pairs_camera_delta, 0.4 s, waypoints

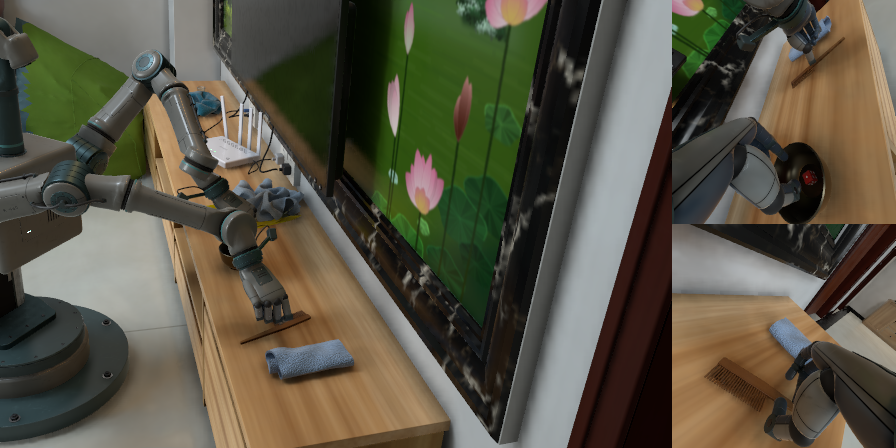R -133 210 1527, 2 87 50, 63 38 -68, 12, tips 18 26 103, 18 69 105, 6 36 87, -9 31 78, -19 33 70. L -238 49 1744, 2 80 59, -88 -27 40, 13, tips 15 -24 122, 15 -70 123, 7 -35 84, -8 -31 76, -18 -31 68. Camera 1256, 8 -90 -44

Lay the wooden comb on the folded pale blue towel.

R: position x=-2 y=+14 z=+6 rotation rx=+0.0 ry=+0.0 rz=+0.0 grip=-1 thumb thumb_x=+0 thumb_y=+0 thumb_z=+0 index index_x=+0 index_y=+0 index_z=+0 middle middle_x=+0 middle_y=+0 middle_z=+0 ring ring_x=+0 ring_y=+0 ring_z=-1 little little_x=+1 little_y=+0 little_z=+0 | L: position x=+13 y=-36 z=-26 rotation rx=-0.4 ry=+4.5 rz=+2.1 thumb thumb_x=+0 thumb_y=-1 thumb_z=+0 index index_x=+0 index_y=-1 index_z=+0 middle middle_x=-1 middle_y=-1 middle_z=+3 ring ring_x=-1 ring_y=+0 ring_z=+1 little little_x=+0 little_y=-1 little_z=+3
